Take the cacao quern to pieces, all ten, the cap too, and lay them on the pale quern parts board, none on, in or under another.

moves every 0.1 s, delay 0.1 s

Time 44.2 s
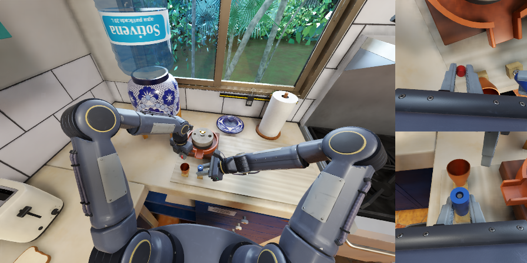C545 R498661339420557516520500598024e590570301 L477665360500600500582500442017e437558314

L500517498
L500509498
hold
L500499499
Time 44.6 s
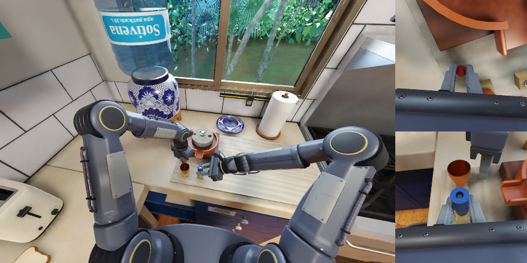C545 R498661339420557516520500598024e590570301 L477671359500600500582500442017e438560316

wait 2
L500500499
L500501498
L499502498
L499503499
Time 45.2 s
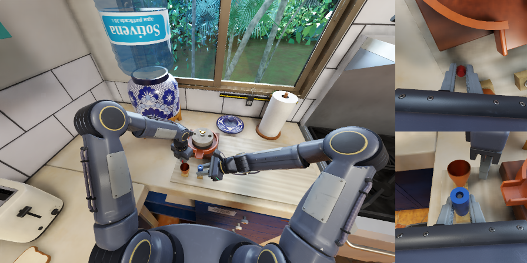C545 R498661339420557516520500598024e590570301 L477672359500600500582500442017e438560316

L499503499
L500503499
L499503499
L499503498
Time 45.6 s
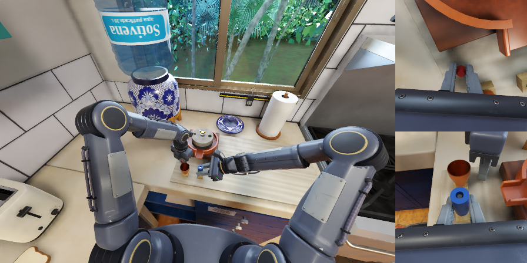C545 R498661339420557516520500598024e590570301 L477673359500600500582500442017e438561317

L499502498
L500502499
L500502499
L500499499
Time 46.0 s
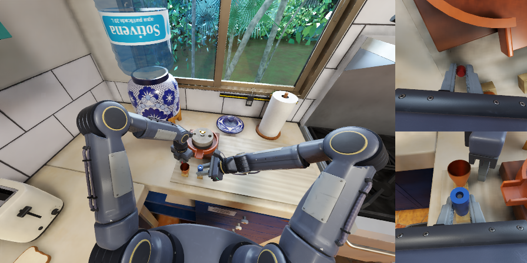C545 R498661339420557516520500598024e590570301 L477674359500600500582500442017e438561318

hold
hold
hold
hold
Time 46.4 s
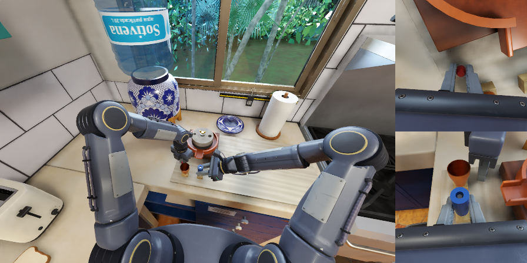C545 R498661339420557516520500598024e590570301 L477674359500600500582500442017e438561317

hold
L500500499500500500515
hold
hold
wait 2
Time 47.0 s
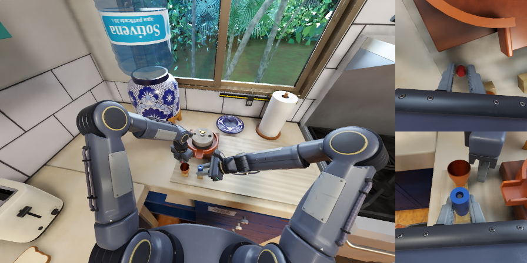C545 R498661339420557516520500598024e590570301 L477674359500600500582500442032e438561317

hold
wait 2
R500498499 L499491499
R500497499 L500482499
R500496499 L500473499
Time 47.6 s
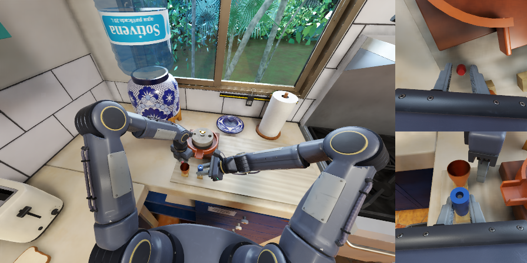C545 R498660339420557516520500598024e590569300 L477671359500600500582500442032e438559315

R501495499 L501466500
R501494499 L501462500
R501494499 L502461500500501500500
R500494499 L503468503500506500500
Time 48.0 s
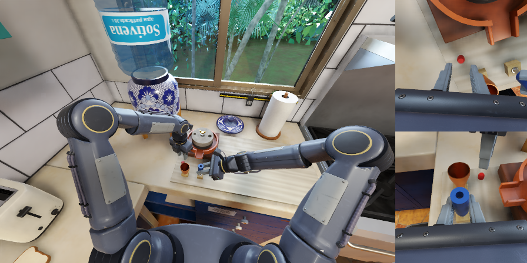C545 R498658339420557516520500598024e589567299 L478655359500600500581500442032e435554308

R499494500 L505477506500512500500
R499494500 L507482508500515500500
R499495499 L508486508500515500500
R499494499 L509486508500515500500
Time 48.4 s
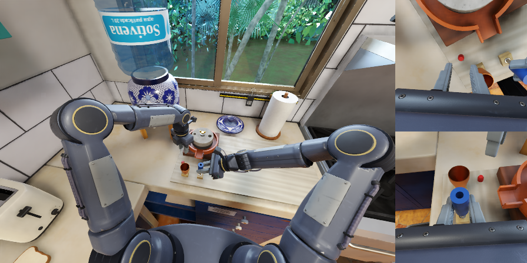C545 R498656339420558516520500598024e588565298 L480647363500600500568500427032e435553308

R499494499 L510486508500516500500
R500494499 L510486509500516500500
R500494499 L510487510500516500500
R500494499 L510486510501516500500
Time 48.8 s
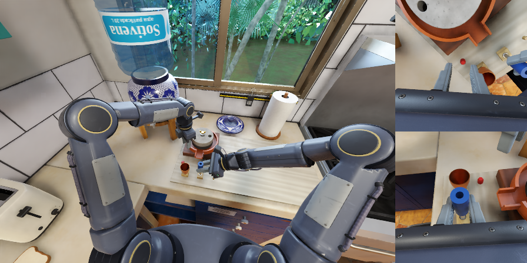C545 R498654339420557516520500598024e588564297 L484642366500600500552500414032e436555310

R500494499 L509487509501515500500
R500494499 L509486509500515500500
R499495499 L509486509500516500500
R499495499 L510486509500516500500
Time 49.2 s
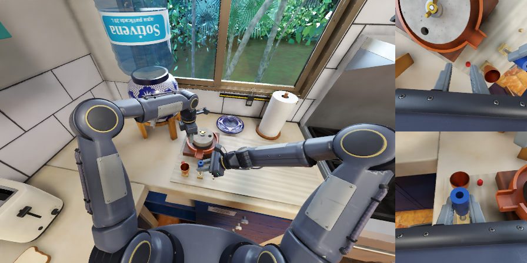C545 R498651339420558516520500598024e587561295 L489635371500600500527500404032e439557313

R500494499 L510485509500515500503
R500494499 L510486509501515500500
R500494499 L511487511501516500500
R500494499 L513491514500516500500
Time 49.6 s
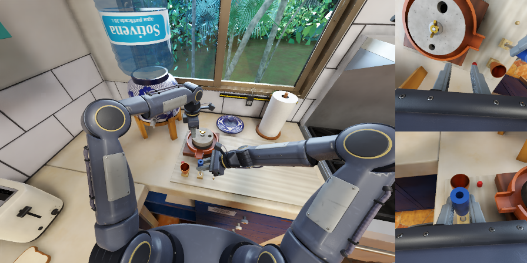C545 R498649339420558516520500598024e586560293 L493630375500600501507500400035e441559316

R501494499 L514497516500515500500
R500494499 L514503518500515500500
R500494498 L515505519500515500500
R500494498 L515506520501516500500
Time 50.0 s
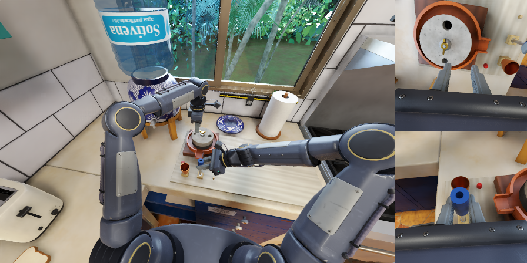C545 R498647339420557516520500598024e585558291 L500630384500600500481500402035e450567324

R500494498 L513507519501515500500
R500495499 L510510514501511500500
R500495499 L506514509500507500500
R499496499 L502515504500504500500
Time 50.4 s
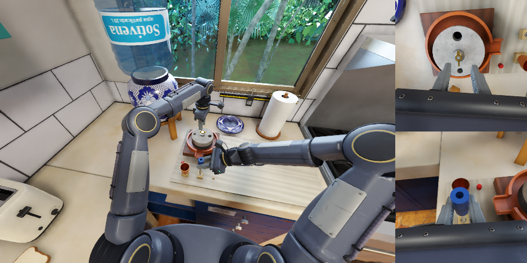C545 R498645339420557516520500598024e585556290 L504634390500600500465500406035e455572328

L500514500
R499499499 L500509498501500500500
R499499499
hold
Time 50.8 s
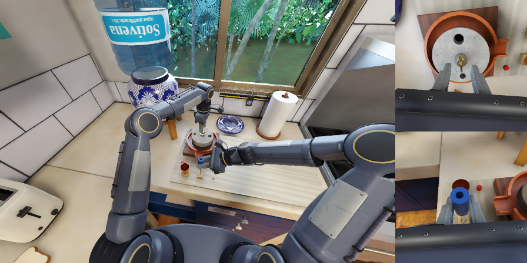C545 R498644339420557516520500598024e584556289 L504639391500600500463500407035e456575329

hold
R504500504
R509500510
R514500516
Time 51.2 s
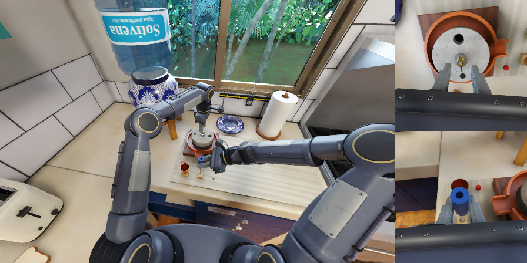C545 R500644341420557516520500598024e584556289 L504639391500600501463500407035e456575329

R516500518
R516504519 L499499499
R514509518
R508518512
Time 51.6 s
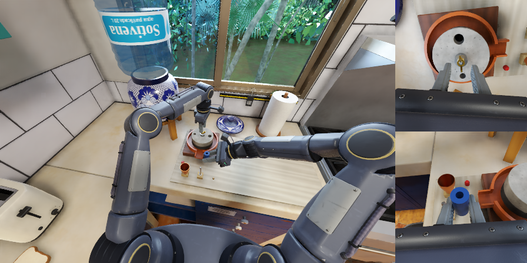C545 R506646349420557516520500598024e585559292 L504639391500600501463500407035e455575329

R503527506e503518520
R500531502
R499531500
R499529499
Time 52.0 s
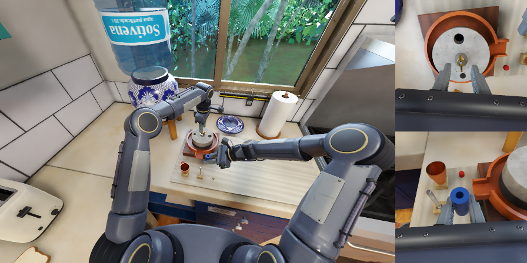C545 R507659351420557516520500598024e588568301 L504639391500600501463500407035e455575329

R499524499
R499517498
R500512498
R500506498
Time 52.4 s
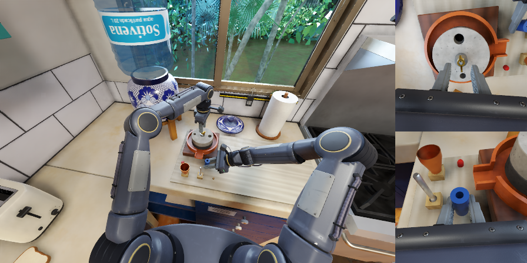C545 R507668351420557516520500598024e590575305 L504639391500600501463500407035e455575329

R500502499
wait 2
R500499499
R500500499
R500501499
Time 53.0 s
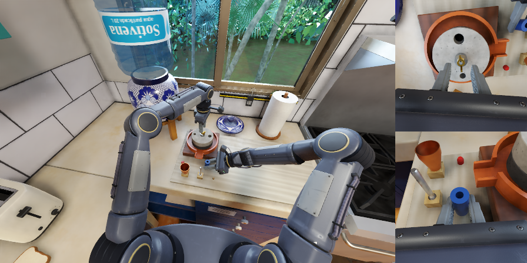C545 R507668351420557516520500598024e591575305 L504639391500600500463500407035e455575329

R500502499
R500503499
R500504499
R500504498
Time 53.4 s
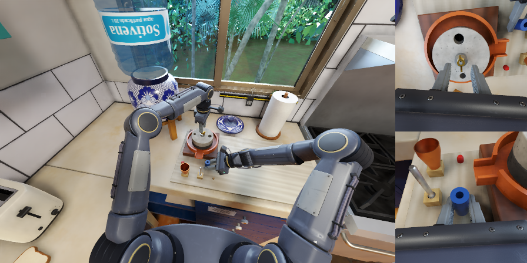C545 R507670351420557516520500598024e591577306 L504639391500600500463500407035e455575329

R499503498
R499502498
R500499499
hold
R499499499
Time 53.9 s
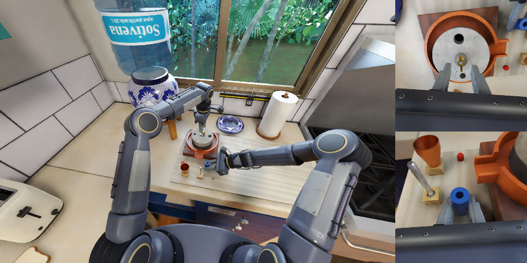C545 R508671351420557516520500598024e591577306 L504639391500600500463500407035e455575329

hold
hold
hold
R500500499500500500514
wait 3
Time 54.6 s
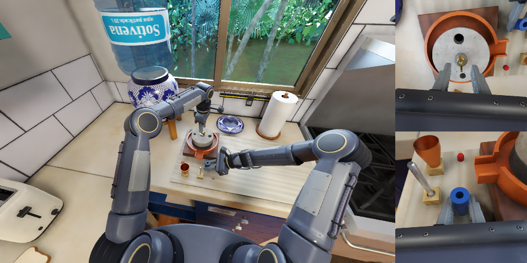C545 R507671351420557516520500598038e591577306 L504639391500600500463500407035e455575329

R499499499
hold
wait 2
R506493498
R513485497
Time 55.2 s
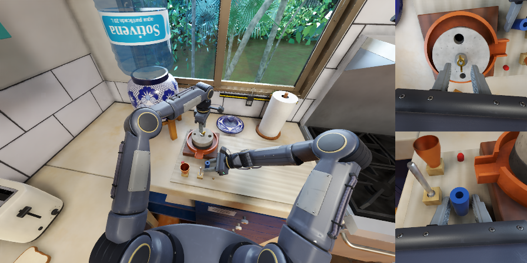C545 R508670351420557516520500598038e591577306 L504639391500600500463500407035e455575329

R520479495
R523475495500500499503
R526470502499502498500
R526467510499504497506
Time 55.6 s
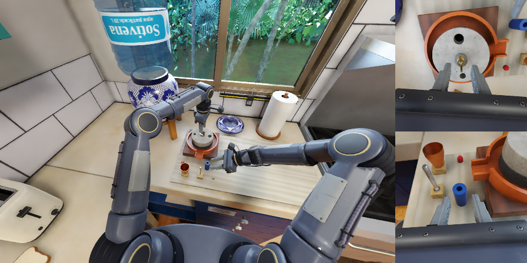C545 R518659350421559517521500598041e592566296 L504639391500600500463500407035e455575329

R524466518499507495500
R522468524498509494503
R519471530498510493500
R516476533498510494500
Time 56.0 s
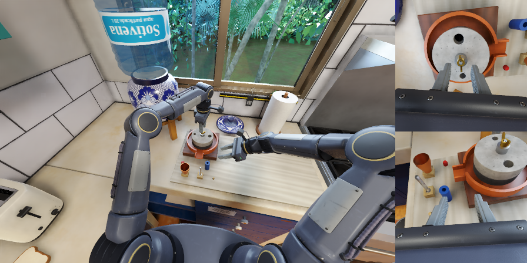C545 R527647359427565524532500595047e588558289 L504639391500600500463500407035e455575329

R510482533499509495500
R505489531499507496503
R503493526499506497500
R502496518499504498500
